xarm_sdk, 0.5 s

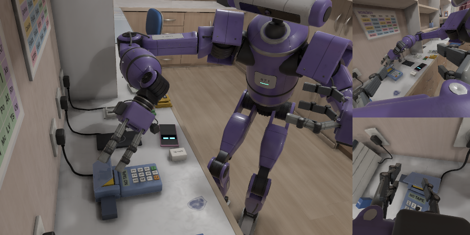R 743 -254 123, 77 -8 -63, -47 -74 -48, 66. L 500 148 314, -9 -99 -7, -100 9 3, 128. Camera 1193 167 640, -76 -38 -53, -49 87 7
right.set_servo_cartesian([742.7, -254.3, 123.0, -142.7, -37.3, -57.3])
right.set_gripper_position(436)
left.set_servo_cartesian([499.8, 148.0, 314.4, 156.6, -85.6, -71.9])
left.set_gripper_position(850)

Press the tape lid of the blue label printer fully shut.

right.set_servo_cartesian([730.0, -240.7, 89.9, -142.8, -37.2, -57.2])
left.set_servo_cartesian([499.9, 148.0, 314.3, 156.6, -85.6, -71.8])
